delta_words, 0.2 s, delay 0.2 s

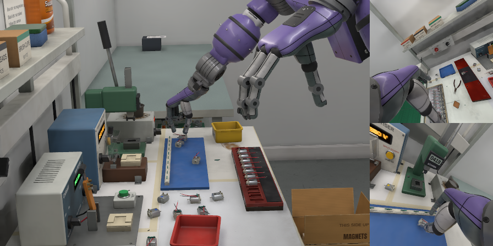R -30 505 1653, 1 100 0, -88 1 48, 12, tips 15 28 125, 15 66 126, 6 43 74, -10 41 66. L 133 200 766, 0 100 0, 95 0 32, 96, tips 15 12 123, 21 -106 124, 4 -106 125, -13 -107 122. Base. Camera 570, -1 28 96, 100 3 0

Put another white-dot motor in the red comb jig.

R left 2 down 15 away 1 tipaway 0 close 1t500500500i500499500m500500500r500500499 L right 0 B500500500
